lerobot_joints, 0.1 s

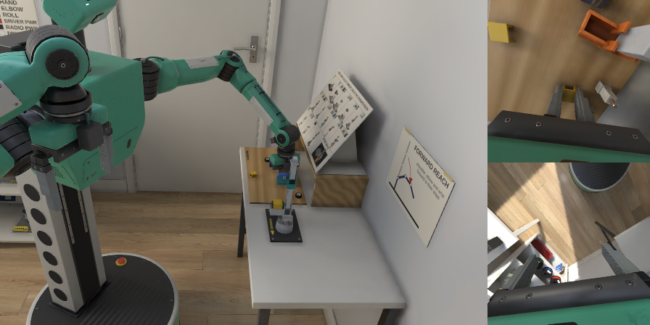R joints 136 68 -96 115 -57 115 -126, 399 -359 524, 1 -1 -100, 0 100 -1, 110. L joints 81 72 -111 92 85 -60 -29, 519 526 22, 1 0 -100, 77 64 1, 20. Torso joints 587. Base. Camera 822 -742 903, -30 79 -53, 92 39 6
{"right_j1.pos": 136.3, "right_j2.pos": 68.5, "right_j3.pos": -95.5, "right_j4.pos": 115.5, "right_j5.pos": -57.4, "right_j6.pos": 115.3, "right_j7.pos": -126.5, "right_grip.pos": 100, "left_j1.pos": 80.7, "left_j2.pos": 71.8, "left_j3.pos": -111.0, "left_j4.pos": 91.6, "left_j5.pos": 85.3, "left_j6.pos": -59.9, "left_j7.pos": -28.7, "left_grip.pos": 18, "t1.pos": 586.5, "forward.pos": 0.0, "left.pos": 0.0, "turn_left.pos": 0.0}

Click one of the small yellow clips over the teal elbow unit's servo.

{"right_j1.pos": 136.3, "right_j2.pos": 68.5, "right_j3.pos": -95.5, "right_j4.pos": 115.5, "right_j5.pos": -57.4, "right_j6.pos": 115.3, "right_j7.pos": -126.5, "right_grip.pos": 100, "left_j1.pos": 81.5, "left_j2.pos": 72.5, "left_j3.pos": -110.5, "left_j4.pos": 92.4, "left_j5.pos": 85.4, "left_j6.pos": -61.2, "left_j7.pos": -28.8, "left_grip.pos": 0, "t1.pos": 586.6, "forward.pos": 0.0, "left.pos": 0.0, "turn_left.pos": 0.0}
